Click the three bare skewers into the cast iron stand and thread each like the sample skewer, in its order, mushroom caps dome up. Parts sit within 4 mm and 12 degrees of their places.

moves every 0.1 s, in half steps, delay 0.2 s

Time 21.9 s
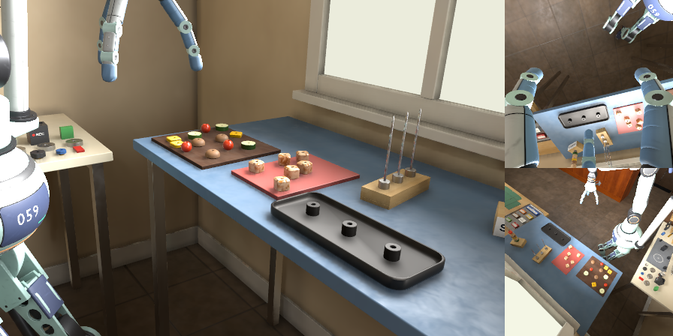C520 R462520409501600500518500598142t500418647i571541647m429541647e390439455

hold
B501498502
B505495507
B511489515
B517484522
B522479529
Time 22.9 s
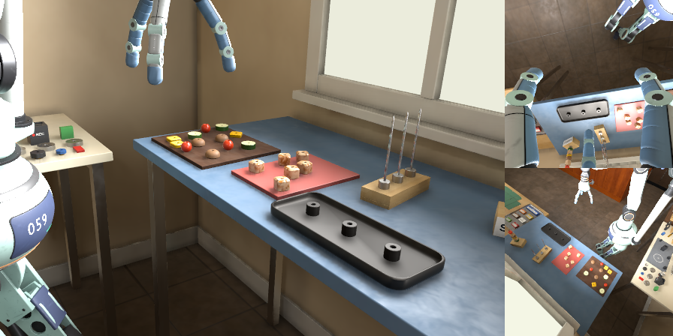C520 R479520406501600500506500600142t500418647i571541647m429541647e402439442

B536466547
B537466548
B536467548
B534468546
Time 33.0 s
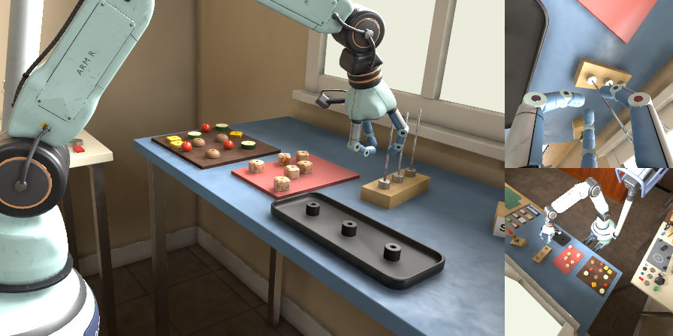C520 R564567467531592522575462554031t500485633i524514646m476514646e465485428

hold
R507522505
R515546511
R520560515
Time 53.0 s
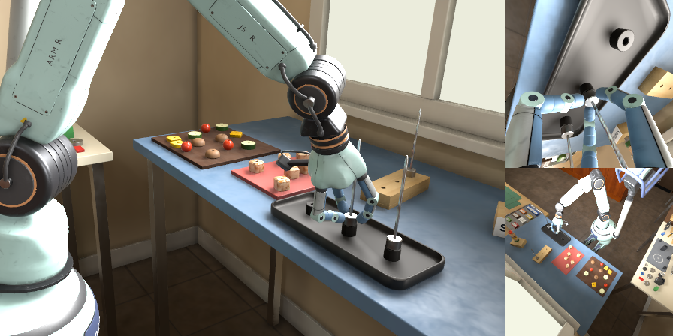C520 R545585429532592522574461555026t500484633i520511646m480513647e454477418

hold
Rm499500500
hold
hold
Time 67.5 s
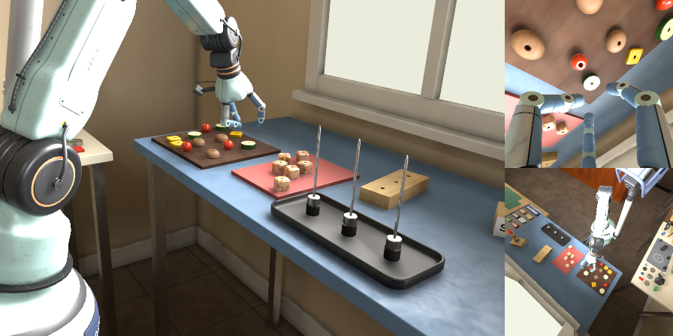C520 R496577543523592531554462575045t500484633i533519647m468519647e449484451

hold
R502520505
R505540509
R506546511499498502500
R504546511
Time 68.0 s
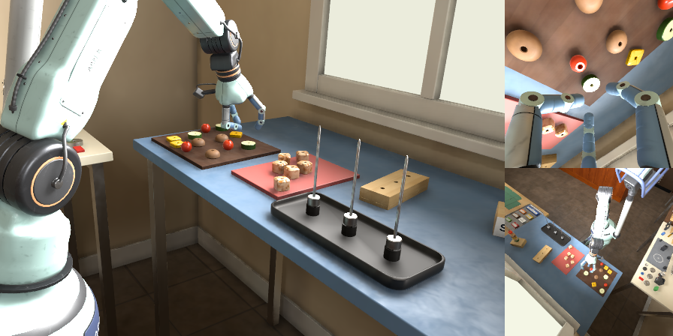C520 R496581544523592531554462575045t500484633i533519647m468519647e450485453

R503538508502500501500
R502530505
R501522503
R502516501
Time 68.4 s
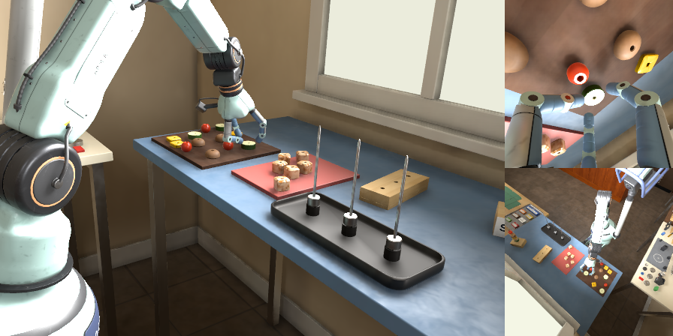C520 R497590545522592531554462575045t500484633i533519647m468519647e453488457

R500508500
R500502500
hold
hold
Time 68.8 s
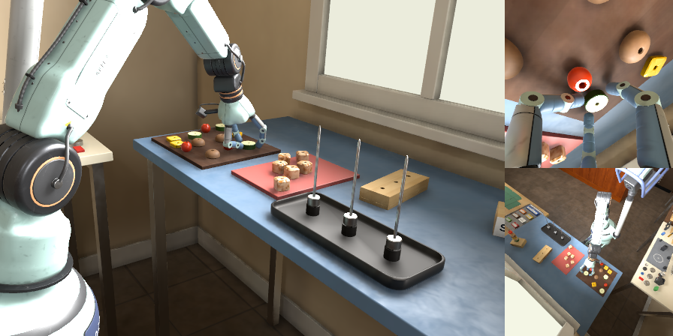C520 R497592546522592531554462575045t500484633i533519647m468519647e453489458

hold
Ri497498500m503498500
hold
Ri497498500m503498500
Ri497498500m503498500
Ri497498500m503498500
Ri496498500m504498500
Ri496498500m504498500
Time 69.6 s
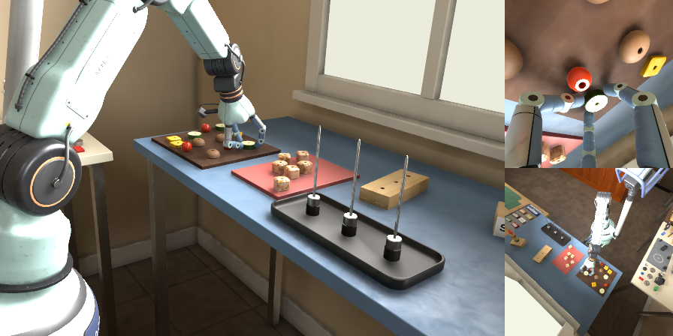C520 R497592546522592531554462575039t500484633i529516647m471516647e453489458

Ri496498500m504498500
Ri496499500m504498500
Ri496499500m504498500
Ri495499499m505498499
Ri494499499m506498498
R501496498i493499498m507498498
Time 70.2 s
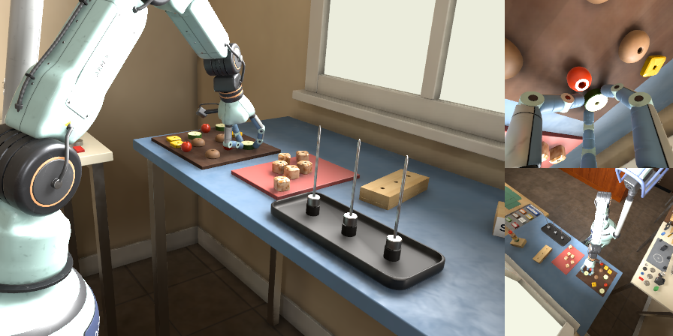C520 R497592546522592531554462575034t500484633i526514647m474514647e453489458

R503472493500502500500
R508448482500504500500
R521442452500506500500
R534448423498506499500
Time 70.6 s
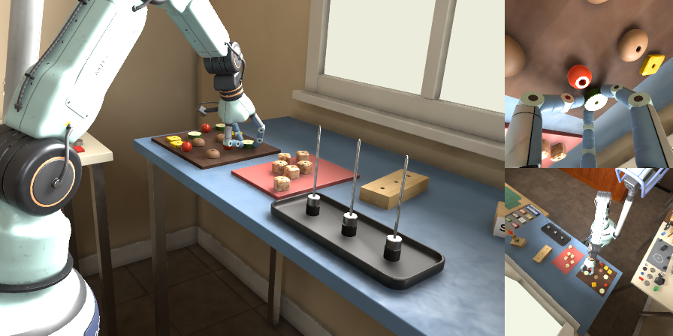C520 R497588545523592531555462574033t500484633i526514647m475513647e452487455

R540452410500506500500
R541456409500506500500
R541456407497506501500
R541458409497506501500
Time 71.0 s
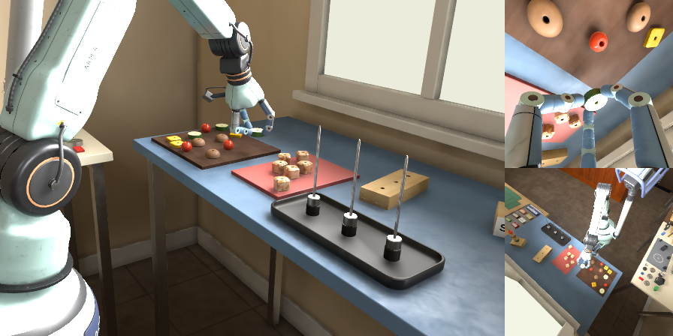C520 R505576528524592531558461572033t500484633i526514647m475513647e449479440

R541458407498508499500
R541458407498508499500
R540458406499506502500
R541458407500506500500
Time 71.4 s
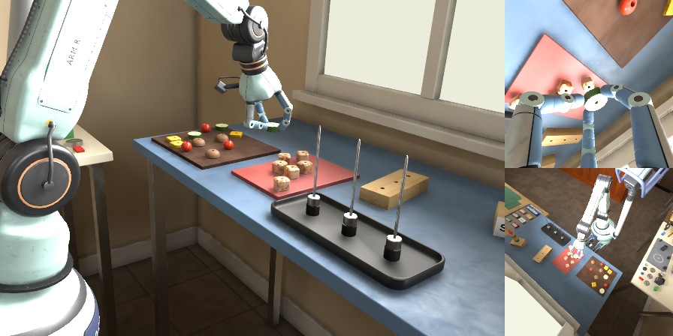C520 R513568510525592529561461569033t500484633i525514647m475513647e445476431

R541458407498508499500
R541458407498508499500
R541458409498506499500
R541458407497506501500
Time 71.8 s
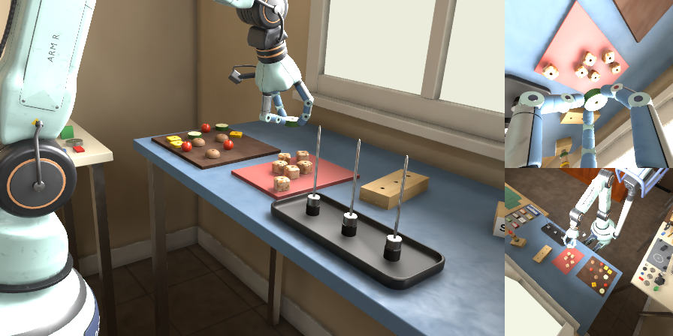C520 R522559489526592528565461566033t500484633i525514647m475513647e440473422

R543458408497506501500
R543460408498508499500
R541462407498508499500
R542464405498506499500
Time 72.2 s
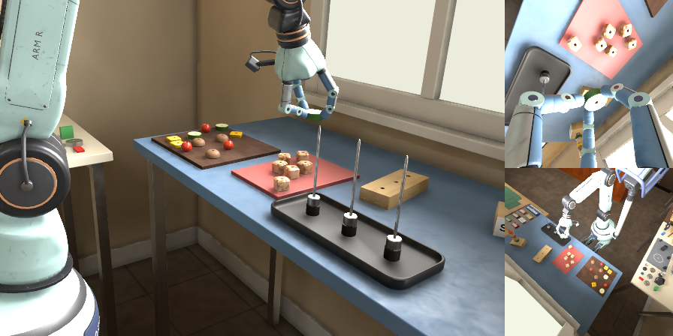C520 R532548466528592527568462563033t500484633i525514647m475513647e436471419

R544472401498506499500
R545480399500508500500
R545486399500508500500
R545492399498508499500
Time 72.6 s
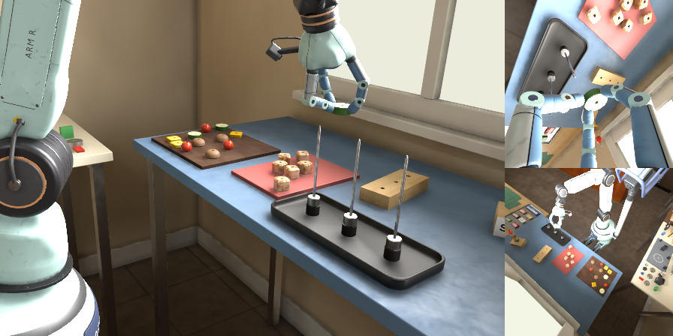C520 R541541445529592525571462559033t500484633i525514647m475513647e438472418

R546498400498508499500
R543502403497506501500
R537506416497504501500
R529510434498504499500
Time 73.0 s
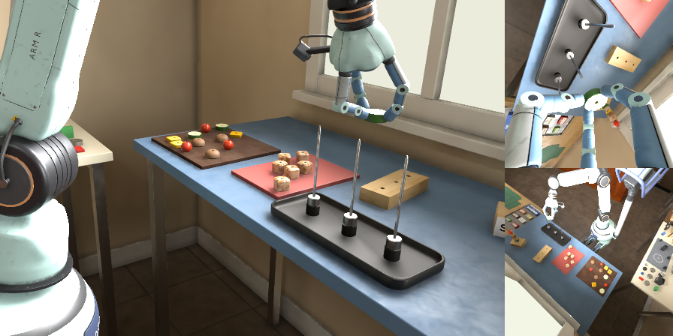C520 R551539423530592524574462555033t500484633i525514647m475513647e448475416

R519510456
R511508474
R505504489
hold
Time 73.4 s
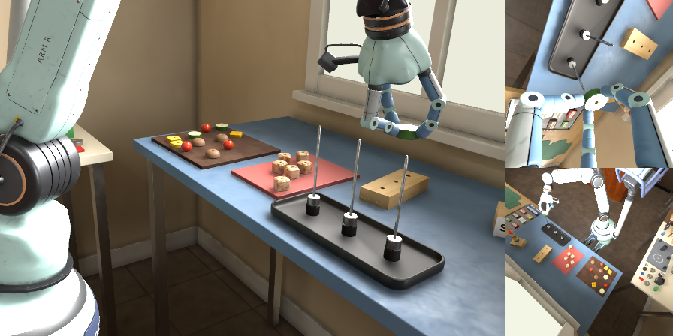C520 R557541410530593523575462554033t500484633i525514647m475513647e453477414

hold
hold
hold
R500516500
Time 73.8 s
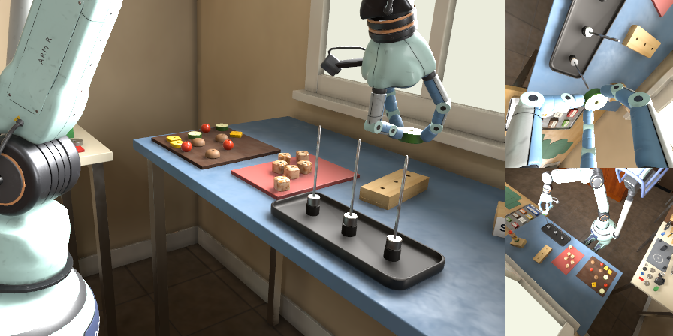C520 R557542409531593522575462554033t500484633i525514647m475513647e454477413

R501530498
R501532498
R500526500
R498522499
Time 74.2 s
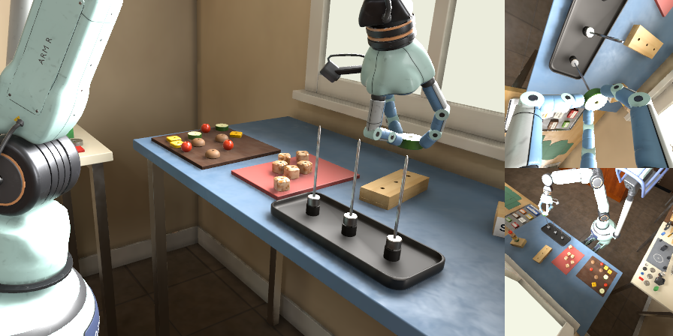C520 R558546409531593522575462554033t500484633i525514647m475513647e454477413

R498526499
R500546500
R500566500
R500578500
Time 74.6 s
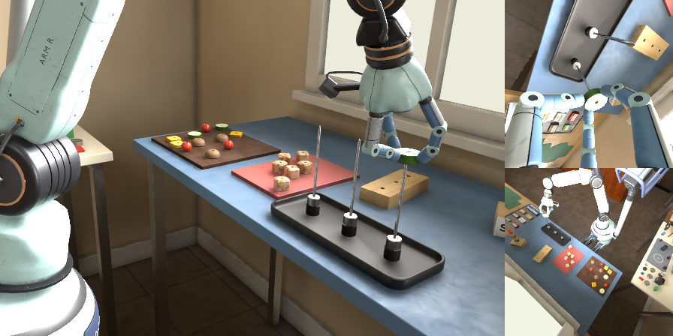C520 R557552409531593522575462554033t500484633i525514647m475513647e455478413

R500582500
R500584500
R499580502
R497566501
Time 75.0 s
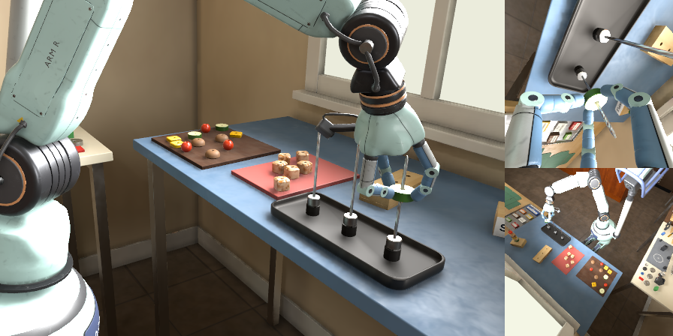C520 R558569409531593522575462554033t500484633i526514647m475513647e460480412

R498546499
R500522500
R500506500
hold
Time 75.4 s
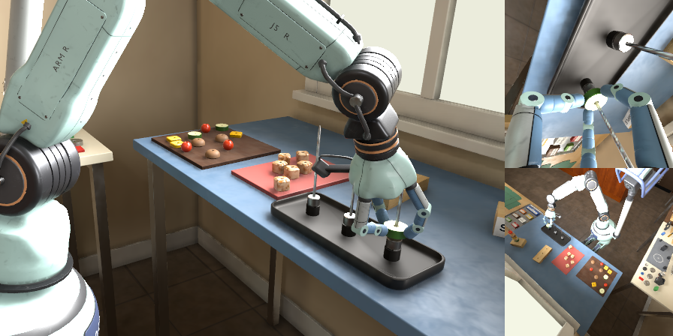C520 R557582409531593522575462554033t500484633i525514647m475513647e464482412

hold
Ri504502500m496502500
Ri503502500m497502500
Ri503502499
Ri503502500m497502500
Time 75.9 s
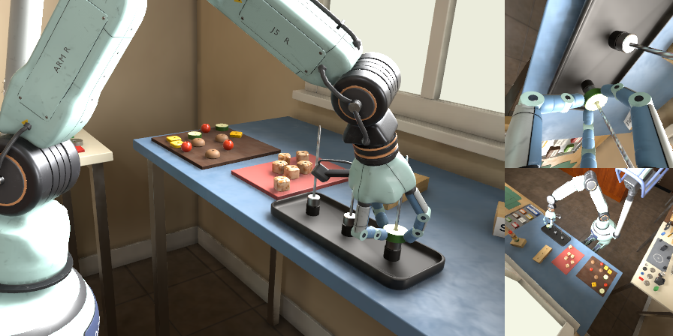C520 R557582409531593522575462554035t500484633i527515647m474514647e464482412

Ri503502500m497502500
Ri504502500m497503500
Ri503502500m497503500
hold
Rm498501499
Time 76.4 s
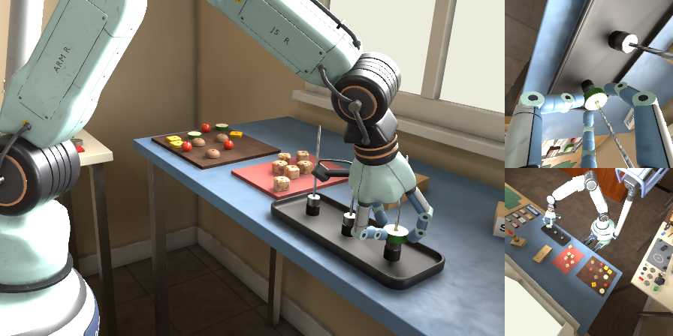C520 R557582409531593522575462554042t500484633i531518647m469517647e464482412

hold
hold
R477488483
R449478473
R427478496500496500500
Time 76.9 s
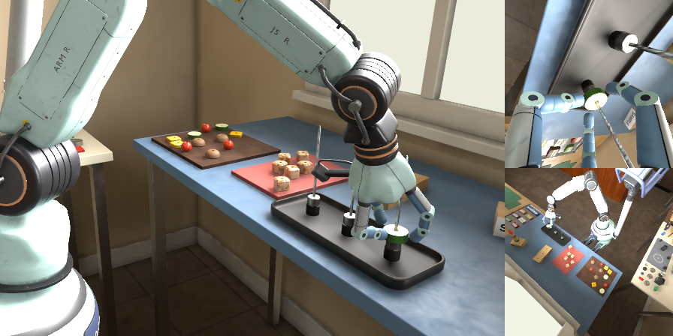C520 R557582408531593522575462554045t500484633i533519647m467518646e464482412

R418484532500492500500
R419490558500490500500
R420496572502490501500
R424498578501490503500
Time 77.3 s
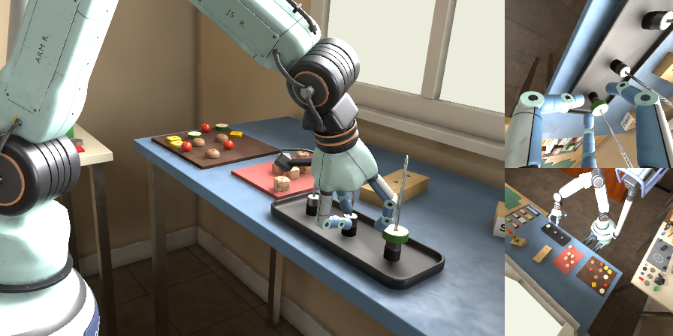C520 R539578412531592523572461558045t500484633i533519647m467519646e447474415

R425500580501490503500
R428500584501488503500
R433498586500488500500
R441498590500490500500
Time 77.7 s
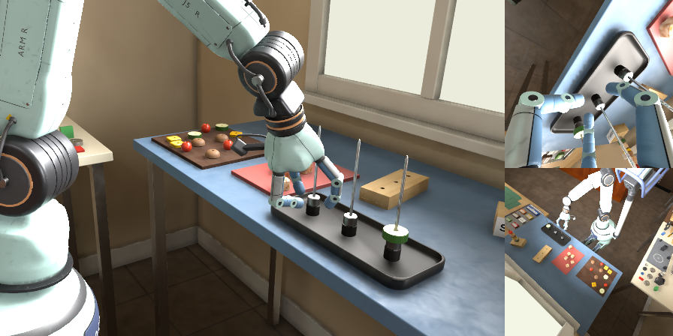C520 R524577427529592526568462562045t500484633i533519647m467519646e436471418

R448498593501490503500
R456500599501488503500
R465498603502488501500
R470498607502490501500
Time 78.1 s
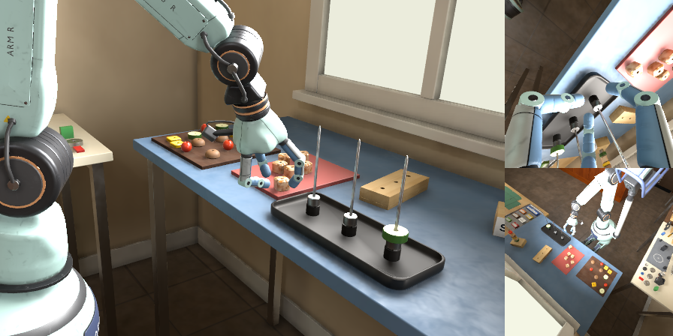C520 R511577447526593527563462567045t500484633i533519647m467519646e425470416

R475498607502490501500
R476500609502488501500
R477498610502488501500
R478498608502490501500
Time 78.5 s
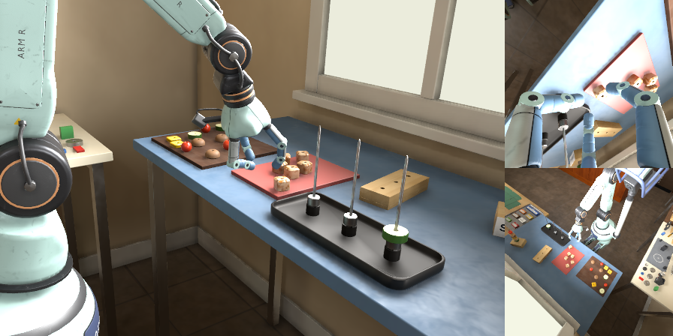C520 R504577473524593529557462573045t500484633i533519647m467518646e429470415

R476500609502490501500
R476500609504490500500
R476498609504488500500
R476498609502488501500
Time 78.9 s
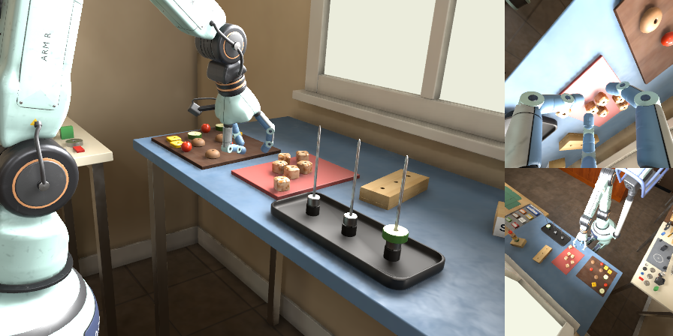C520 R498577497522593531552462577045t500484633i533519647m467518646e437472421

R476500609502490501500
R476500609502490501500
R476500609502490501500
R476500608503490499500
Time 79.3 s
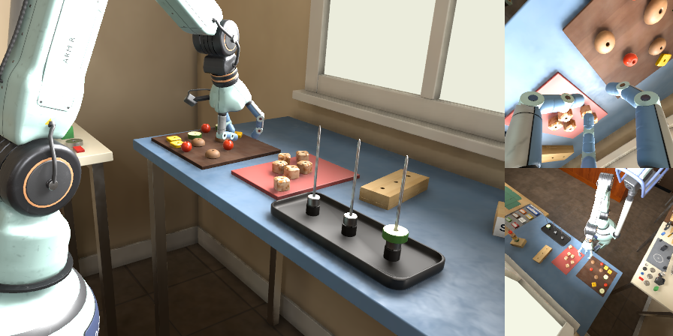C520 R492576520519593533545462581045t500484633i533519647m467518646e444476434

R476500608503490499500
R476500608502490501500
R476500608502488501500
R476498608503488499500
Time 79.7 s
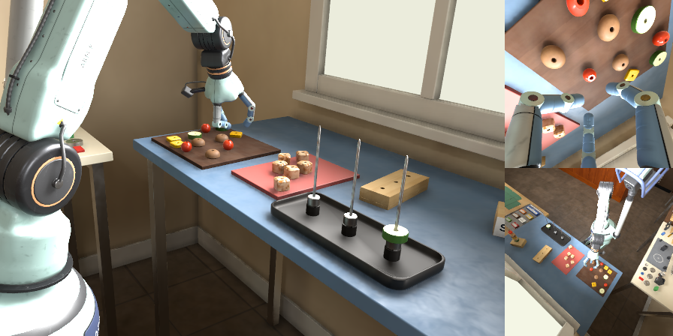C520 R487576544516593534539462584045t500484633i533519647m467518646e447482449

R475498605503490499500
R475500605502490501500
R476500603502490501500
R478504589503492499500
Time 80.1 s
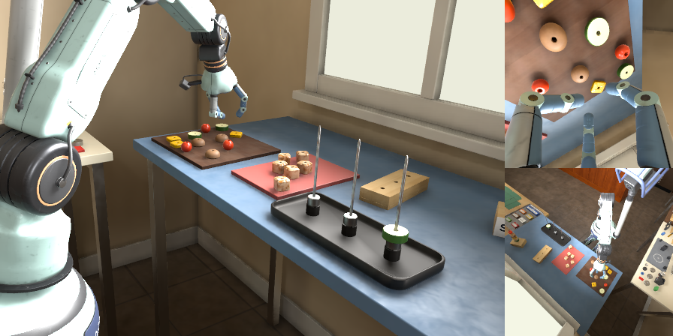C520 R481576567513593536532462587045t500484633i533519647m467518646e448492466

R481506568
R484504546
R490504526
R495504511500498500500
